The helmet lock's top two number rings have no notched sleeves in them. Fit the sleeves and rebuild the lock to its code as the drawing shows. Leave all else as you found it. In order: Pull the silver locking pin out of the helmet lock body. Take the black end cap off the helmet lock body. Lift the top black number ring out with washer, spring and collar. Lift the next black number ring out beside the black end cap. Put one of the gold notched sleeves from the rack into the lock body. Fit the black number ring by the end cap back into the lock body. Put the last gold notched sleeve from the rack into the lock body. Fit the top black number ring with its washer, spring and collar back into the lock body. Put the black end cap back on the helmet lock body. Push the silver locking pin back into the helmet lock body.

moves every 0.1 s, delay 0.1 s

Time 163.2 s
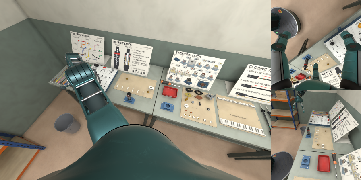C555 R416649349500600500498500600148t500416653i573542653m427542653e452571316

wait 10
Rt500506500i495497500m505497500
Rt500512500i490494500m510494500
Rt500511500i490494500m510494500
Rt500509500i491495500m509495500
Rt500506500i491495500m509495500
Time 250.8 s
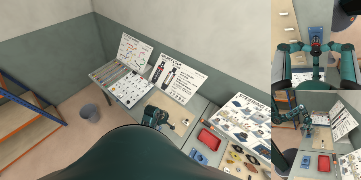C555 R540683307500600500402500478028t500478635i519511635m481511635e501647245

R500505500
R500504500
R500505500
R500506500
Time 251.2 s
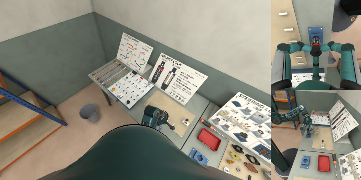C555 R540684308500600500402500478028t500478635i519511635m481511635e501647245

hold
hold
R500503500
R500501500
R500498500t500515491i479487483m521486483
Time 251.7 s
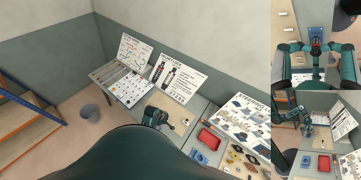C555 R540684307500600500402500478028t500478635i519511635m481511635e501647245

R500496500i479487483m521486483
Ri479486483m521486483
Ri479486482m521486482
Ri479486482m521486482
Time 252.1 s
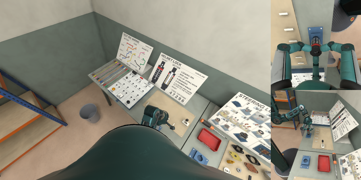C555 R540683307500600500402500478028t500478635i519511636m481511635e500647245

Ri479486482m521486482
Ri479486482m521486482
R500499500i479486482m521486482
Ri479486482m521486482
R500501500i479486482m521486482
R500503500t500511493i483489487m517489488
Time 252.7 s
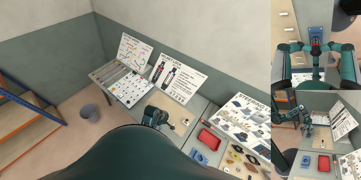C555 R540683307500600500402500478028t500478635i519511636m481511635e500647245

Rt500504498i494496497m506496497
R500501500t500499500i500500501m500500501
Rt500498500i501501500m499501500
Rt500498500i502501500m498501500
Rt500498500i502501499m498501499
Rt500495500i504502500m496502500
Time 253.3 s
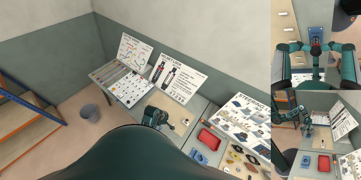C555 R540684307500600500402500478033t500476635i521512636m478512636e500647245

Ri504502500m496502500
Rt500497501
Rt500499501
hold
hold
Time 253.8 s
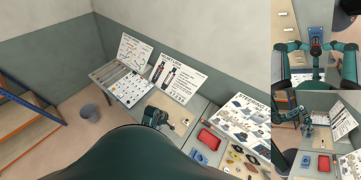C555 R540684307500600500402500478041t500471636i525514636m475515636e500647245

hold
R500493500
R501486500t500502500i498499500m502499500
R506484501500500499500t500503499i498499499m502499499
R514487502500501499500t500507497i492495496m508495496
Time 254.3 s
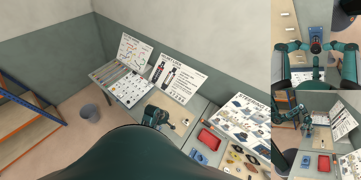C555 R541679307500600500403500478039t500473636i524514636m476514636e501647246

R528491503501502498500t500501500i499500500m501500500
R540494504502503496500t500504499i494497498m506497498
R548498505502503495500t500497502i503502503m498501503
R552501505503503495500m498501502
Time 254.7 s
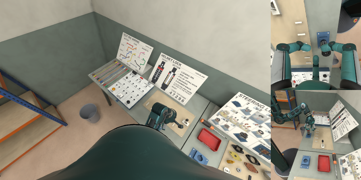C555 R556677309505600502402505481029t500477635i519511634m480511634e505646253

R554503505503503494500
R554504505503504494500
R552504505503504494500
R549505505503503495500
